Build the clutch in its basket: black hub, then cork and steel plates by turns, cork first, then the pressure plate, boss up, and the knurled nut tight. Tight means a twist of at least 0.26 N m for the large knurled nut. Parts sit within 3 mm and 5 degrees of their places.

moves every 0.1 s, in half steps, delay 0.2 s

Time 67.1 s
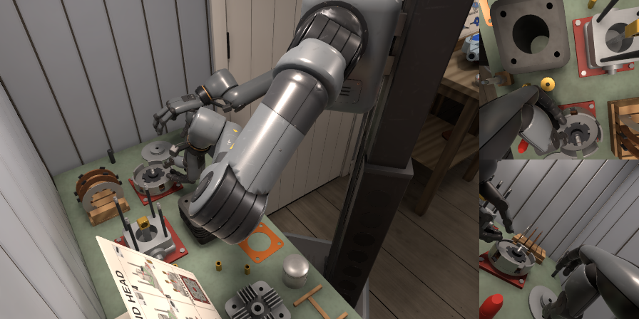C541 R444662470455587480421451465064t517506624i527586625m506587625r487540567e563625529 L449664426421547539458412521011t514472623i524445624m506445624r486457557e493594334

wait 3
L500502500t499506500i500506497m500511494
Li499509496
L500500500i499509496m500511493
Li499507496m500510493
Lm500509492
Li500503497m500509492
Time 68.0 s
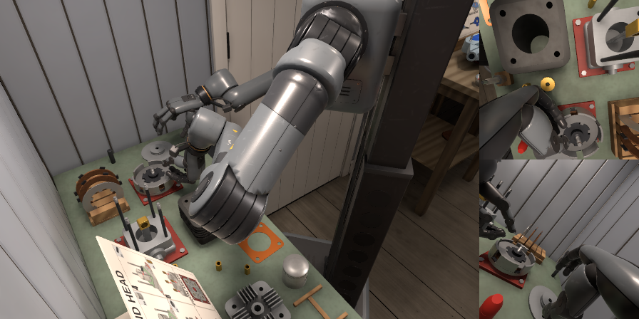C541 R444662470455587480421451465064t517506624i527586625m506587625r487540567e563625529 L449664427421547539458412520005t513478623i523456620m506459616r486457557e493594334

Li500503497m500507492
Lm500505493
Li500503497m500504494
Li500503497m500503495
Lm500502495
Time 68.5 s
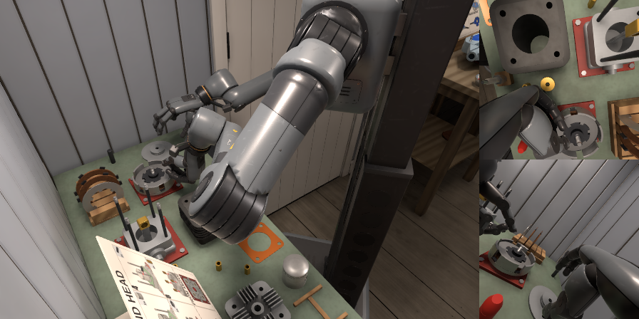C541 R444662470455587480421451465064t517506624i527586625m506587625r487540567e563625529 L449664427421547539458412520000t513479623i523460615m506469605r486457557e493594334

Li500502497
Lm500502495
L500502500500500498500i500502497m500501495
L498504498498500496500i500502497
L494506496496500494500i500502497m500501496
L492510495495500490500i500501497m500501495
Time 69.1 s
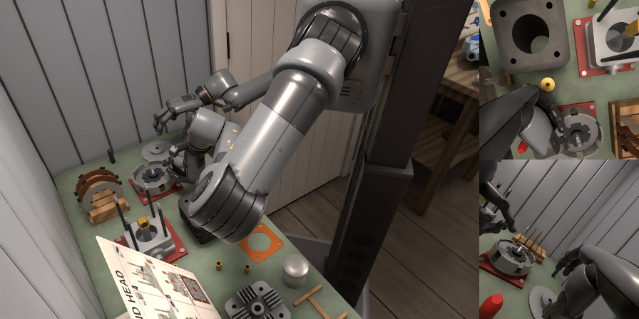C541 R444662470455587480421451465064t517506624i527586625m506587625r487540567e563625529 L449664426421548539457412521000t513480623i523464610m506470599r486457557e493594334

L489514493495500488500i500501497
L487514491493500487500i500501497m500501496
L487514491493500485500i500502497m500500496
L489516491493500485500i500502496m500500496
L491516493493500489500m500500496
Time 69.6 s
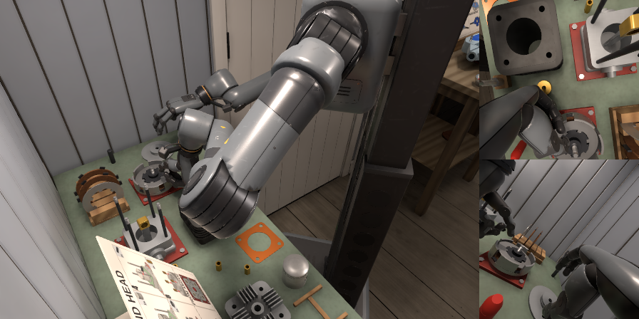C541 R444662470455587480421451465064t517506624i527586625m506587625r487540567e563625529 L446668424427557536448418525000t513479623i523466605m506471593r486457557e490592336

L494518496495500492500i500501497m500500496
L498518498i500501497m500499496
L500516498i500501497m500499497
L502512500i500500497m500499497
L502508500i500500497m500499497
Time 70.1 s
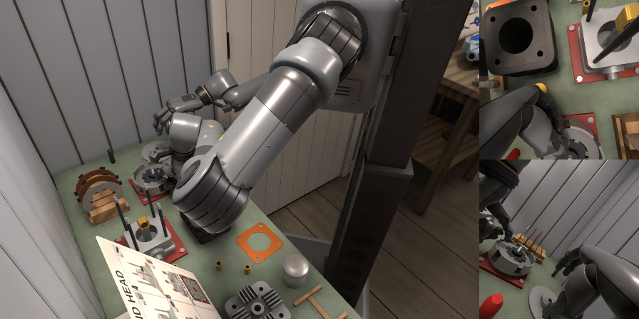C541 R444662470455587480421451465064t517506624i527586625m506587625r487540567e563625529 L444673423431564534442423529000t513479623i523469600m506471586r486457557e488592338

Li500500497m500499497
Li500501496m500499496
hold
Li500500497m500499497
L500500500i500500497m500498497
Li500500497m500498497
L500502500i500500497m500498497
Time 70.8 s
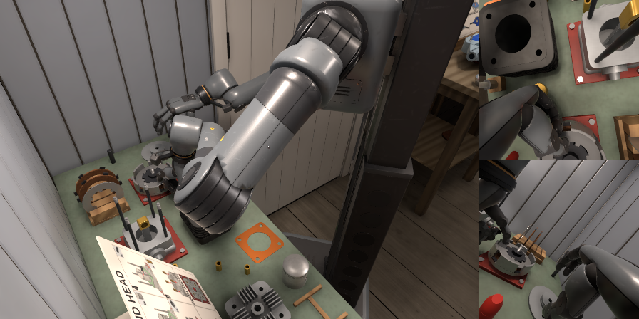C541 R444662470455587480421451465064t517506624i527586625m506587625r487540567e563625529 L445674423431564534442423529000t513479623i523470592m506468578r486457557e488593339

L500502500i500500497m500498497
L500502500i500500497m500498497
L500502500i500500497m500498497
L500504500i500500497m500498497
L500506500i500499497
Li500499497m500499498
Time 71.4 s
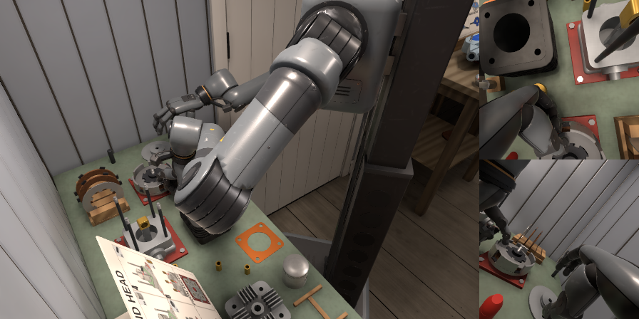C541 R444662470455587480421451465064t517506624i527586625m506587625r487540567e563625529 L445675423431564534442423529000t513479623i523469587m506464573r486457557e488594339

L502504500t500499500i500499497
L502502498t500500499i500499496
L502502498t499503499
L502500498t500499499i500499497
Li500499497
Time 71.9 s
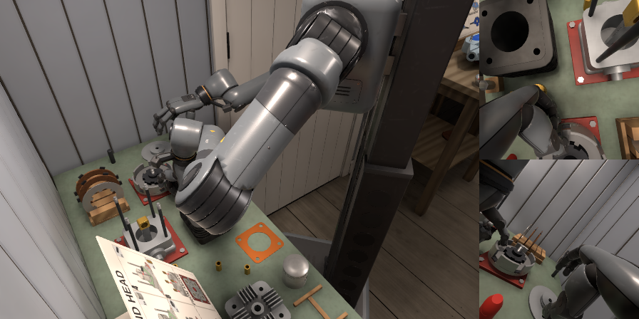C541 R444662470455587480421451465064t517506624i527586625m506587625r487540567e563625529 L445676423431564534442423528000t513479622i523468581m506463571r486457557e488594339

L500500498i500499497
Li500499497
Li500499497
Li500499497
Li500499497
Lt504509502i500499512m500500517r500503510
L500492500500498500500t504504502i500487540m500482549
L500482500502496500500t503500501i501473548m500474550
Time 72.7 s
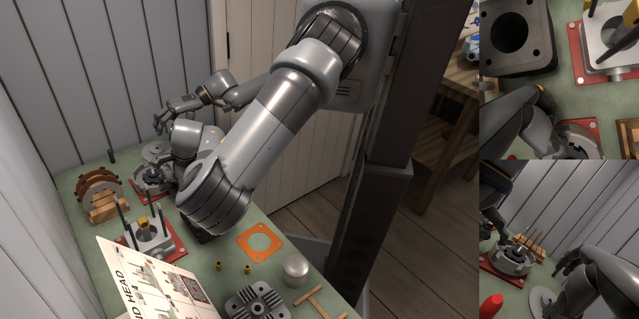C541 R444662470455587480421451465064t517506624i527586625m506587625r487540567e563625529 L445676422431564534442423528000t513478622i524466574m506463571r486457557e488594338

L502468500504494500500t501498500m500475533
L496458502504492500500i501481513m500481515
L494452504506490498500t500499500i500495502e501486490
L496446502508488499500m500498500
L496450502510482499500t500494500i500501500
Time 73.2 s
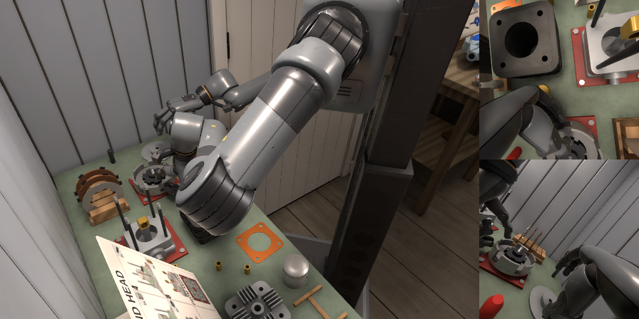C541 R444662470455587480421451464064t517506624i527586625m506587625r487540567e563625529 L446670422430564532441423524026t517481623i525439624m506438625r487460567e488591337

L494460502512478497500t500489500
L490474505514476497500t500496500i500502500m500503500
L488484503516474497500t501489497i499506498m500509497r500500498
L488492503516470497500t500497500i500499500m500503500r500499500
L488494503516470499500t500495499i500501499m500501499
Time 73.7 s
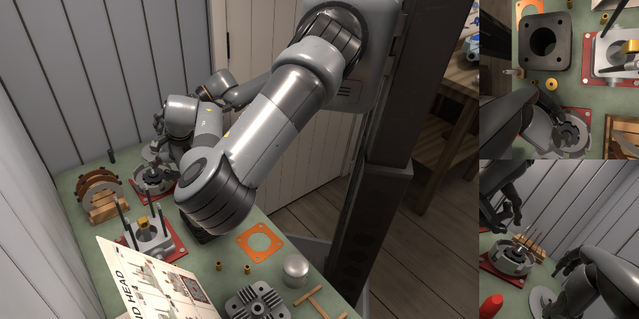C541 R444662470455587480421451465064t517506624i527586625m506587625r487540567e563625529 L443658423426562526436423503018t517473624i525440625m506437625r487460567e490588334

L486494503518470499500t501489498i500504499m500503499r500500498
L486494503518470497500t500499501i500499501m500498501r500500501
L486492505518470497500t500498500i500500501m500501500r500501500
L486494505518470497500t499505502i500496501m500497502r500500502
L486494503518470499500m500498501
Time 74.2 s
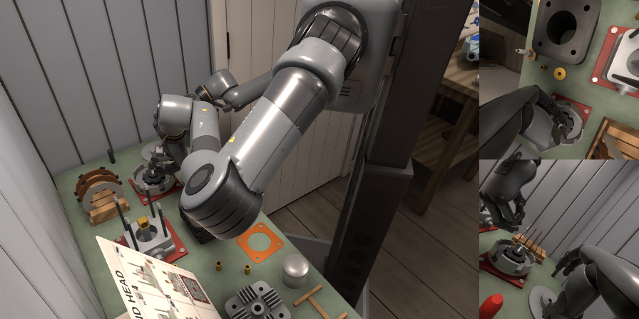C541 R444662470455587480421451465064t517506624i527586625m506587625r487540567e563625529 L440656423422561515437426476003t518462622i524443623m506442623r487460565e492590333

L486492503518470499500i500498500
L486492503518470497500
L486492503518470497500
L486492505516470497500
L486494503516470497500
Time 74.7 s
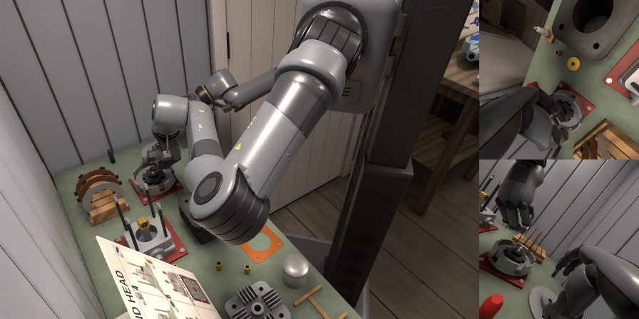C541 R444662470455587480421451465064t517506624i527586625m506587625r487540567e563625529 L436654423422562502446435447012t517467624i525439624m506439625r487460567e494593333

L484494503518470499500
L484492503518470499500
L486492503518470497500
L484492503518470497500
L486494503516470497500
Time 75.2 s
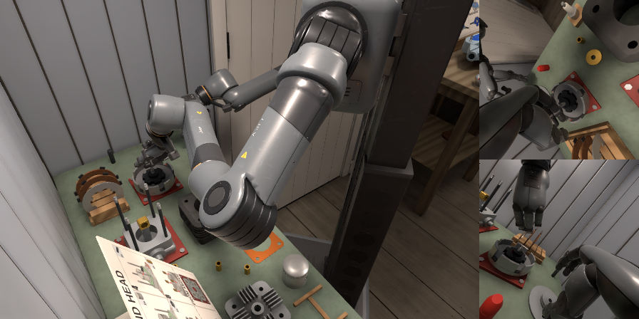C541 R444662470455587480421451465064t517506624i527586625m506587625r487540567e563625529 L432652424425566490465448422012t517467624i525439624m506439625r487460567e498599334

L484492505516470499500
L484492503518470499500
L486492503518470499500
L486492503518470499500
L486494503516470497500
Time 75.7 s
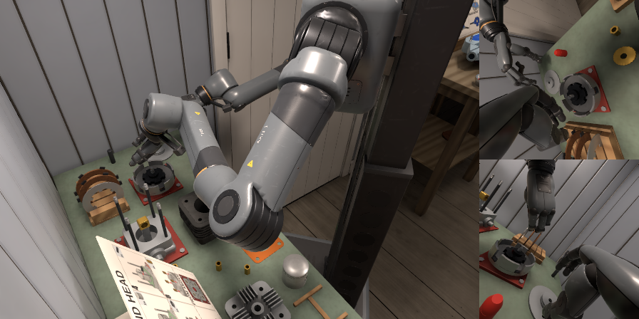C541 R444662470455587480421451465064t517506624i527586625m506587625r487540567e563625529 L428651424432570480488463408012t517467624i525439624m506439625r487460567e501606337

L484492503516470497500e516532523
L484492503518470497500
L482494501518470499500
L478494502516470499500
L474498500516470497500
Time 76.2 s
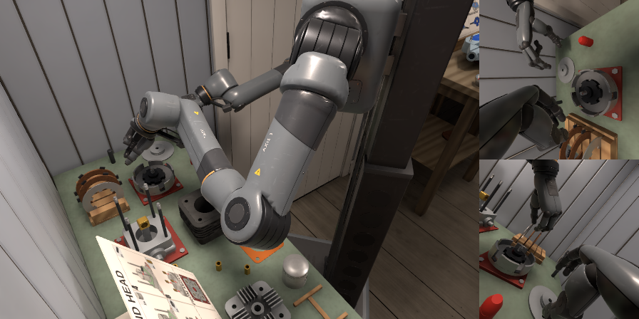C541 R444662470455587480421451465064t517506624i527586625m506587625r487540567e563625529 L425649425440576474512477403012t517467624i525439624m506439625r487460567e504612342

L466502499518470497500
L458506497518470499500
L452506496516470499500
L458506495514474499500
L464506497512480499500
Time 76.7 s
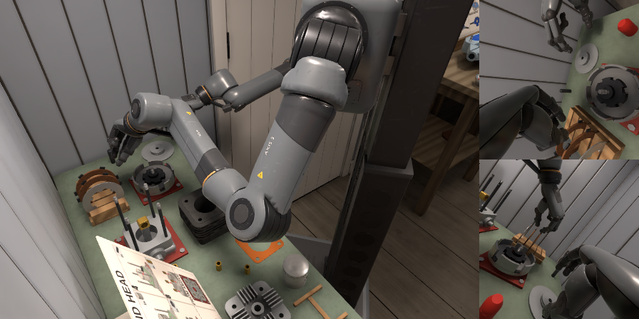C541 R444662470455587480421451465064t517506624i527586625m506587625r487540567e563625529 L417650424450582471539491408012t517467624i525439624m506439625r487460567e505618349

L474506498510484499500
L482502499508488499500
L492500499
L498500500
hold
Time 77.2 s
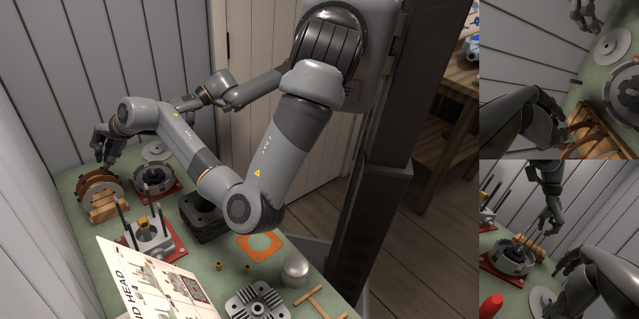C541 R444662470455587480421451465064t517506624i527586625m506587625r487540567e563625529 L408651424457586472555500417012t517467624i525439624m506439625r487460567e504621356

hold
L500502500
L498504500
L498506498
L496506496
L496510494
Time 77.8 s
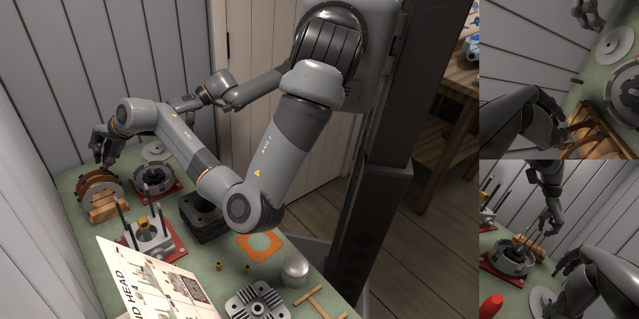C541 R444662470455587480421451465064t517506624i527586625m506587625r487540567e563625529 L408652424457586472555500417012t517467624i525439624m506439625r487460567e504621356

L496512496
L496512496
L494512496
L494510496
L496508498
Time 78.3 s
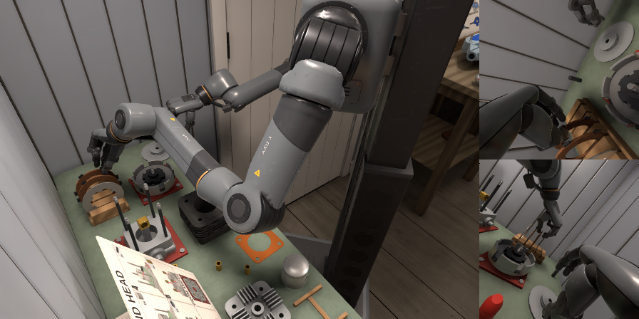C541 R444662470455587480421451465064t517506624i527586625m506587625r487540567e563625529 L406655423457586472555500417012t517467624i525439624m506439625r487460567e504621356

L498506498
hold
L500502498
hold
hold
Lt500496500i500502500m500503500
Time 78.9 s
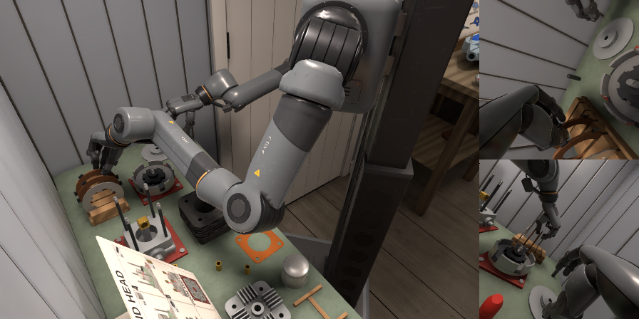C541 R444662470455587480421451465064t517506624i527586625m506587625r487540567e563625529 L406657422457586472555500417012t517467624i525439624m506439625r487460567e504621356

Lt500494500i500504500m500506500
Lt500494500i500504500
Lt500495500i500505500m500506500
Lt500498500i500505500m500501500
Lt500500499i500505500
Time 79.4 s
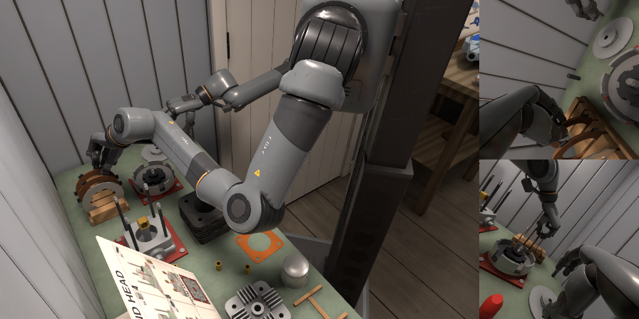C541 R444662470455587480421451465064t517506624i527586625m506587625r487540567e563625529 L406657422457586472555500417002t517462624i524443625m506444625r487460567e504621356

Lt501492498i500502499m500504498
Lt502481493i500506497m500510496r500500497
Lt504471488i499511495m500514493
L500498500t504471486i499513494m500514492r500500497
L500492500i499514494m500515492r500500497
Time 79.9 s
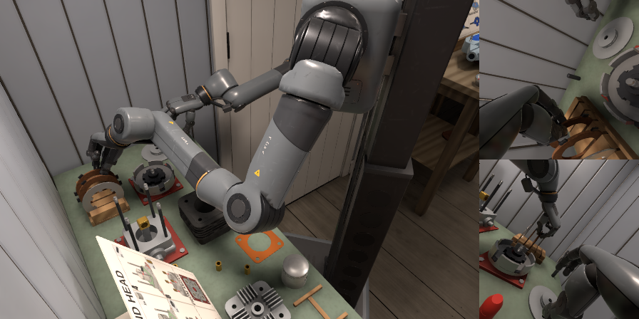C541 R444662470455587480421451465064t517506624i527586625m506587625r487540567e563625529 L406657422457586472555500417000t516460624i524445625m506445625r487459565e504621356

L500484502t504472487r500500497
L500474502r500500497
L500466500r500500497
L502458500
L502452502r500499497
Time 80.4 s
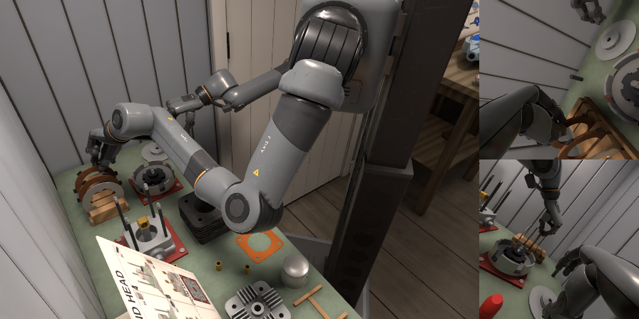C541 R444662470455587480421451465064t517506624i527586625m506587625r487540567e563625529 L405652422457586472555500417000t516460623i524445624m506446625r487459560e503620356

L504454502498500500500
L508458505496502500500
L517466513494506500500t505472487r500499499
L523474518492508501500
L530482522492510501500
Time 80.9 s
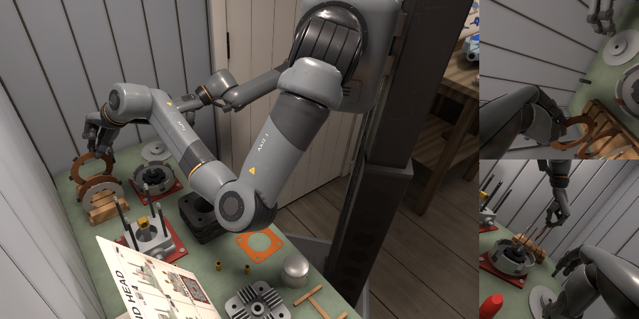C541 R444662470455587480421451465064t517506624i527586625m506587625r487540567e563625529 L407641423456585471554499416000t516460623i524445624m506446625r487458557e500619355

L536486525490512499500
L540490529488512499500
L541490531488514501500
L538494529488514501500
L536496525486516499500
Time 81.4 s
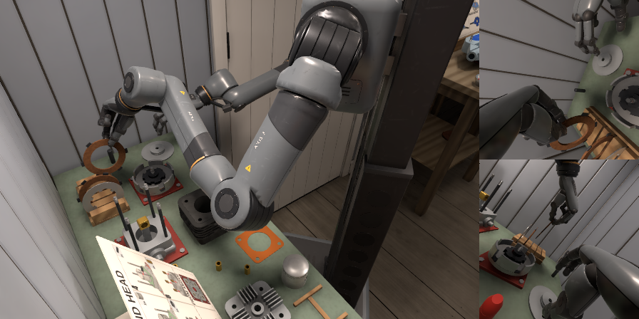C541 R444662470455587480421451465064t517506624i527586625m506587625r487540567e563625529 L416637429453582468545491411000t516460623i524445624m506446625r487458557e499618355

L534500521484518499500
L531502518482520501500
L527506512480522502500
L523510506480524500500
L518514503478526500500
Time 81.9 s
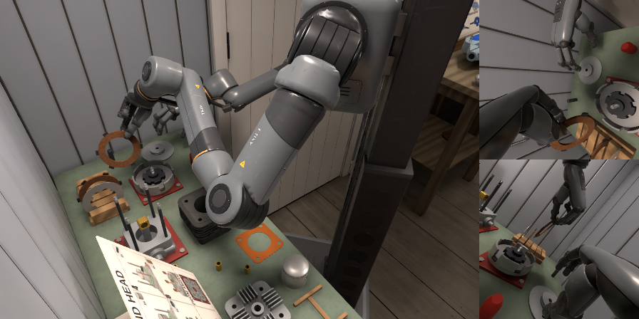C541 R444662470455587480421451465064t517506624i527586625m506587625r487540567e563625529 L425637435446577465530478407000t516460623i524445624m506446625r486458557e496617355

L516516499476526500500
L518516499476526500500
L518516499476528500500
L516516499476528500500
L516518499476528502500
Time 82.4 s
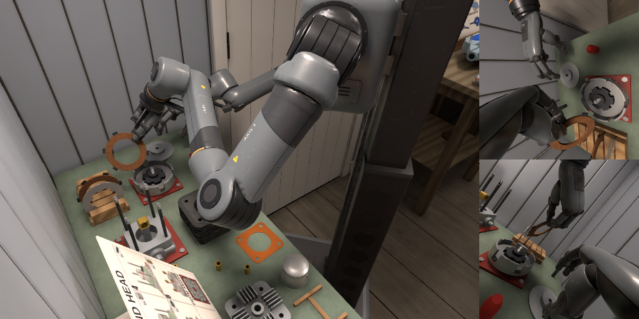C541 R444662470455587480421451465064t517506624i527586625m506587625r487540567e563625529 L430641435436567463504456410000t517460623i524445624m506446625r486458557e492612353

L518516499476528502500
L518516497476526500500
L516516497476526500500
L514516499476528500500
L516516499476528500500
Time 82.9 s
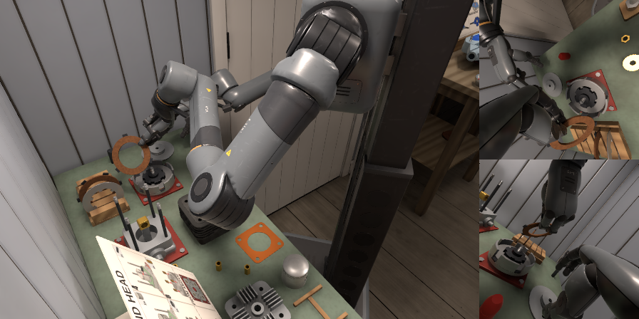C541 R444662470455587480421451465064t517506624i527586625m506587625r487540567e563625529 L434645435426559467484436425000t517460623i524445624m506446625r486458557e489608351

L516516497476528500500
L518516497476526500500
L516514499476526502500
L516514499476528502500
L516516497476528500500
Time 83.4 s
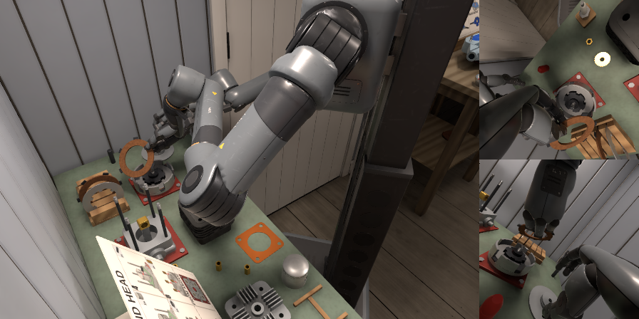C541 R444662470455587480421451465064t517506624i527586625m506587625r487540567e563625529 L437649435419552474468423445000t517460623i524445624m506446625r486458557e486606351

L516516497476528500500
L516516495476526500500
L516514495476526502500
L516514497476526502500
L514512499480524502500
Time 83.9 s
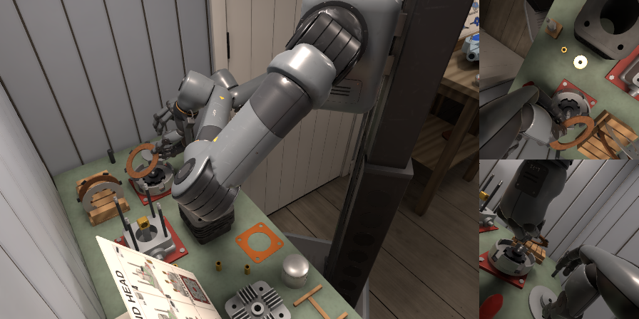C541 R444662470455587480421451465064t517506624i527586625m506587625r487540567e563625529 L442653434412546486458412477000t517460623i524445624m506446625r486458557e483603353

L512512499484520499500
L510508497488514499500
L506506498490510501500
hold
hold
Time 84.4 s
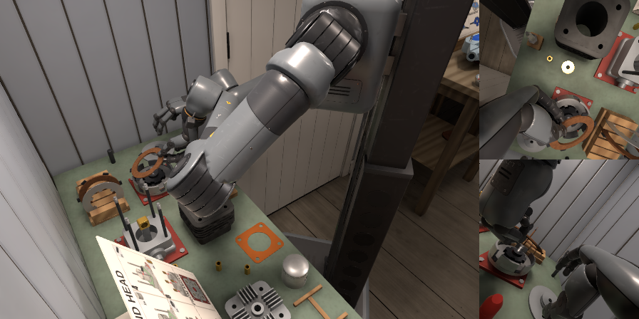C541 R444662470455587480421451465064t517506624i527586625m506587625r487540567e563625529 L444656434410544495456410497000t517460623i524445624m506446625r486458557e481602354

hold
L502500500500502498500
L504502500
L502504500498502498500
L502506500496504496500
L502506500498504496500
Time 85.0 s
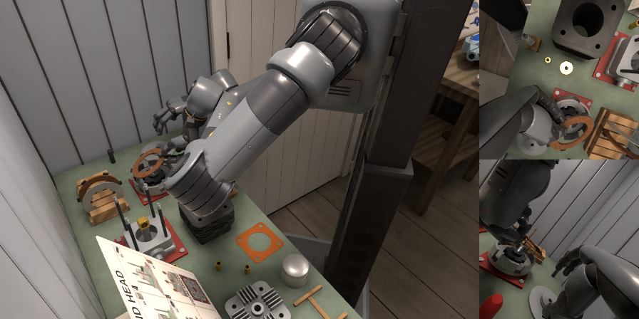C541 R444662470455587480421451465064t517506624i527586625m506587625r487540567e563625529 L445656434411544496456410498000t517460623i524445624m506446625r486458557e481602353

L502508500498504496500
L502510500
L502512500
L500512500
L500508500
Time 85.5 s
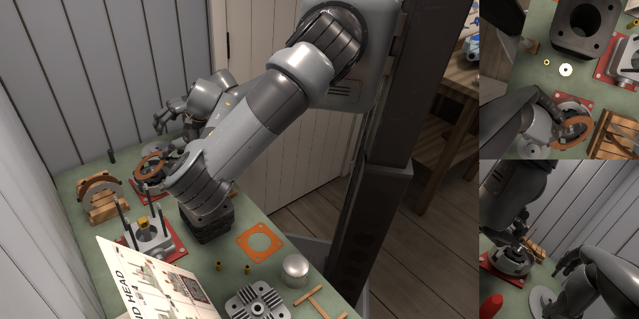C541 R444662470455587480421451465064t517506624i527586625m506587625r487540567e563625529 L445658434412547497453412502000t517460623i524445624m506446625r486458557e481602354

L502506500
L502504500
hold
hold
L500500500
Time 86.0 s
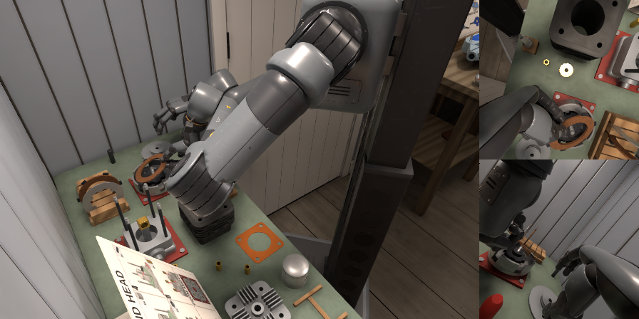C541 R444662470455587480421451465064t517506624i527586625m506587625r487540567e563625529 L445661434412547497453412502000t517460623i524445624m506446625r486458557e481602354

L498502500
L498502498500502502500
L498502498t505473488m500515492r500499499
L500504498
L500506500
L500506500
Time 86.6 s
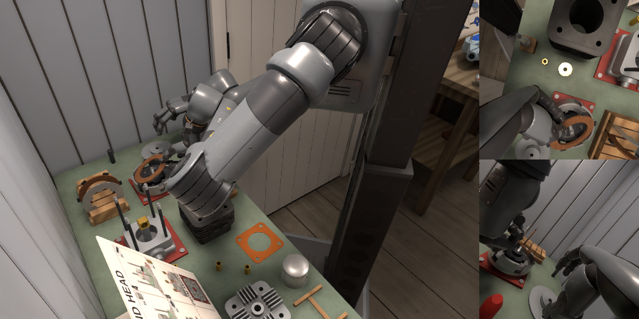C541 R444662470455587480421451465064t517506624i527586625m506587625r487540567e563625529 L445661434411546498454411502000t517460624i524445624m506447625r486457556e482602354

L500506500
L500506500
L500504500
L500502500
hold
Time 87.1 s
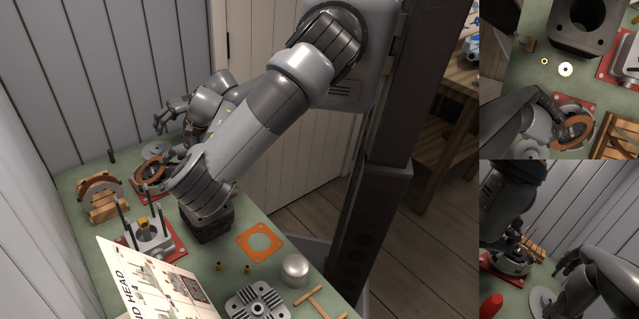C541 R444662470455587480421451465064t517506624i527586625m506587625r487540567e563625529 L445663434412547498453412502000t517460624i524445624m506447625r486457556e482603354

hold
L500500500
hold
L502500500
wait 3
Lt496509499i500498500m500498500
Lt497508499i500496500m500497500
Lt497506498i500495500m500496500
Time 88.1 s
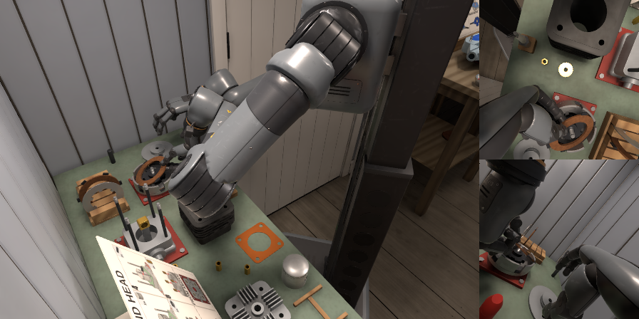C541 R444662470455587480421451465064t517506624i527586625m506587625r487540567e563625529 L445663434411546498453412502000t517460624i524445624m506447625r486457556e482603354

Lt497511499i500497500
Lt498507500i500501500m500501500
Lt499503501i500503500
Lm500503500
Lt500498501
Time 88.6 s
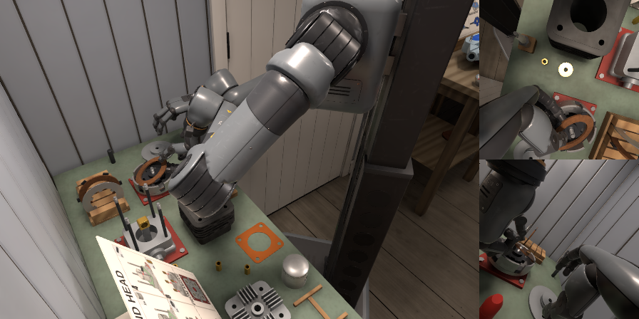C541 R444662470455587480421451465064t517506624i527586625m506587625r487540567e563625529 L445663434411546498454411502014t513473622i525442624m506443625r486457556e482603354

hold
hold
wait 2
L502500500
L504500502
L508500501
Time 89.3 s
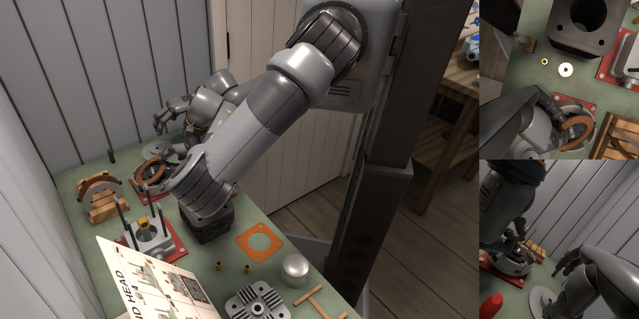C541 R444662470455587480421451465064t517506624i527586625m506587625r487540567e563625529 L445663434411546498454411502011t513471623i524444624m506445625r486457556e482603354

L510500499
L512500499
L514500501
L516500501
L518500501
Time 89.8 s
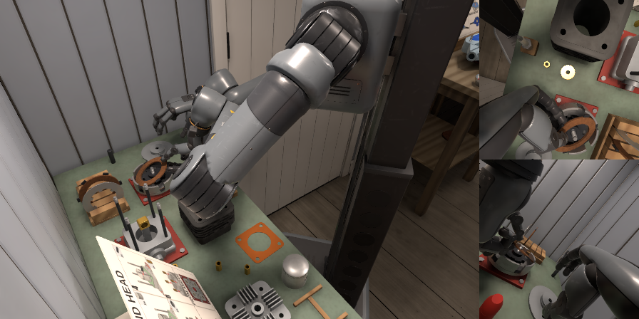C541 R444662470455587480421451465064t517506624i527586625m506587625r487540567e563625529 L447663434411546498454411502011t513471623i524444624m506445625r486457556e482603354

L516500501
L514500501
L512500501
L512500501m500499500
L508500501t500501500
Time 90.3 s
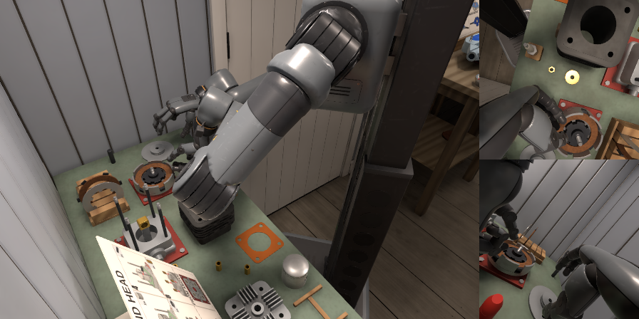C541 R444662470455587480421451465064t517506624i527586625m506587625r487540567e563625529 L452663434411546498454411502011t513471623i524444624m506445625r486457556e484605354

L506500500
hold
Lm500499499
hold
Lm500499500
Lt504494500i500497500m500496500r500502508
L496494500504496498500
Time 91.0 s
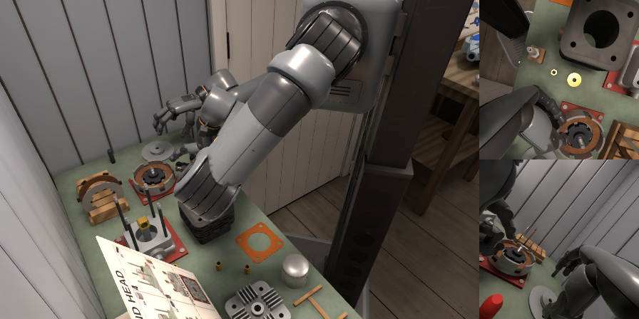C541 R444662470455587480421451465064t517506624i527586625m506587625r487540567e563625529 L453663434411546498454411502012t513472623i524444624m506444624r486457556e484605354

L492488501506492496500i500497500
L490482501510488495500r500501505
L486476499513484493500
L482470497517478491500
L478464498519474490500
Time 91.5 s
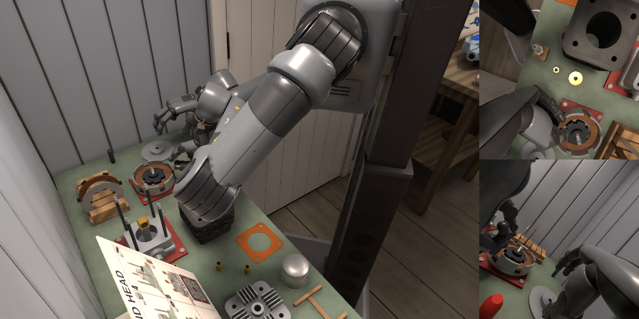C541 R444662470455587480421451465064t517506624i527586625m506587625r487540567e563625529 L452661434413549495451413494010t516466623i525441624m506440624r487459565e484604353

L478464496519474490500
L476466496519474490500
L475470494519474490500
L475474492521474488500
L475480492521474488500
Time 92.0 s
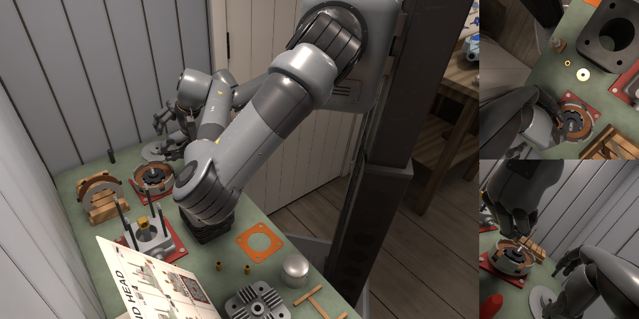C541 R444662470455587480421451465064t517506624i527586625m506587625r487540567e563625529 L446652433421559485448421467010t516466623i525440624m506440624r487460567e484602350

L475486490519472490500
L475490488519472490500
L477492488521474490500
L477492488521474490500
L475492486521474490500
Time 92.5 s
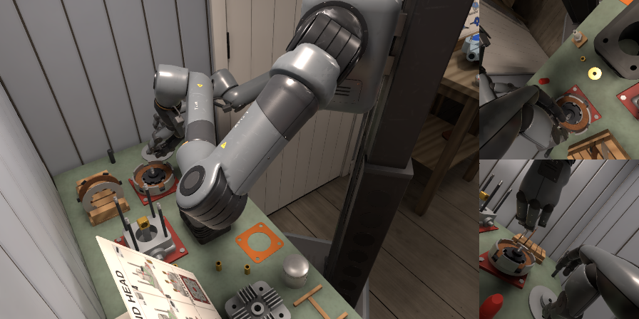C541 R444662470455587480421451465064t517506624i527586625m506587625r487540567e563625529 L439648429434571478453437438010t516466623i525440624m506440624r487460567e487601345

L475492486521474490500
L477494486519474488500
L477492488519474488500e515508493
L475492486521474490500
L475494486521474490500
